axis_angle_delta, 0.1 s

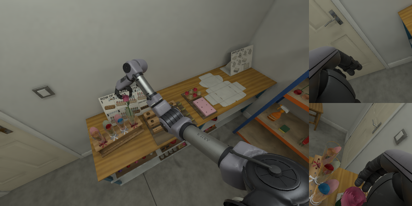R 673 -298 465, 0 1 -100, 62 78 1, 38, tips 15 20 124, 23 73 125, 5 73 126, -12 41 59, -27 39 53. L 476 359 333, 0 0 -100, -100 0 0, 96, tips 15 12 123, 26 -105 124, 5 -106 125, -16 -106 122, -40 -102 103. Base. Head -48 52. Camera 210 -56 1024, 41 -46 -79, -74 -67 0

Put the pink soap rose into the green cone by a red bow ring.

right position: 0.0 0.0 -2.9; rotation: -0.17 -0.95 -0.26 0.1; gripper: 2.3; thumb: 0.0 0.6 -0.1; index: 0.0 -0.3 0.0; middle: 0.0 -0.3 -0.1; ring: 0.0 0.0 0.0; little: 0.0 0.0 0.0
base: 0.0 0.0 0.0
